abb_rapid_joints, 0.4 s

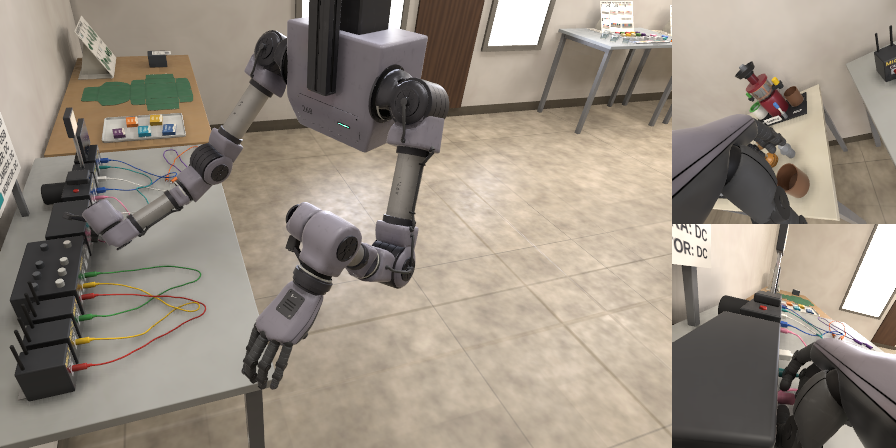R joints 29 11 39 -40 -85 143, 492 -536 30, 19 -38 -91, -68 -71 16, 7, tips 16 31 108, 22 62 109, 5 43 74, -11 40 66, -27 38 60. L joints 19 13 118 13 -99 6, 521 322 263, 0 0 -100, -100 0 0, 96, tips 15 12 123, 26 -106 124, 5 -106 125, -16 -106 122, -40 -102 103. Torso joints 585. Base. Camera 863 721 897, -62 -53 -57, -68 73 6
T_ROB_R: MoveAbsJ [29.3,10.9,39.1,-39.8,-84.8,143.0], vmax, fine, tool0;
T_ROB_R: g_MoveTo 7.1;
T_ROB_R: Set_thumb [15.8,30.6,108.2];
T_ROB_R: Set_index [22.3,62.5,109.5];
T_ROB_R: Set_middle [5.0,43.1,74.3];
T_ROB_R: Set_ring [-11.3,40.4,65.9];
T_ROB_R: Set_little [-27.0,37.6,59.5];
T_ROB_L: MoveAbsJ [19.0,13.2,118.1,12.7,-99.4,6.3], vmax, fine, tool0;
T_ROB_L: g_MoveTo 96.0;
T_ROB_L: Set_thumb [15.1,12.0,123.1];
T_ROB_L: Set_index [25.9,-105.5,124.4];
T_ROB_L: Set_middle [5.0,-106.3,125.3];
T_ROB_L: Set_ring [-16.1,-106.3,121.7];
T_ROB_L: Set_little [-39.7,-102.1,103.1];
Set_torso [585.4];
Set_base [0.0,0.0,0.0];

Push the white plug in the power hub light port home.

T_ROB_R: MoveAbsJ [27.2,11.8,47.0,-38.5,-88.7,139.3], vmax, fine, tool0;
T_ROB_R: g_MoveTo 7.0;
T_ROB_R: Set_thumb [15.7,30.5,108.1];
T_ROB_R: Set_index [22.2,62.4,109.4];
T_ROB_R: Set_middle [5.0,43.1,74.4];
T_ROB_R: Set_ring [-11.7,40.4,66.1];
T_ROB_R: Set_little [-27.1,37.7,59.9];
T_ROB_L: Set_thumb [15.0,12.0,123.1];
T_ROB_L: Set_index [25.9,-105.4,124.4];
T_ROB_L: Set_middle [5.0,-106.2,125.3];
T_ROB_L: Set_little [-39.7,-102.0,103.2];
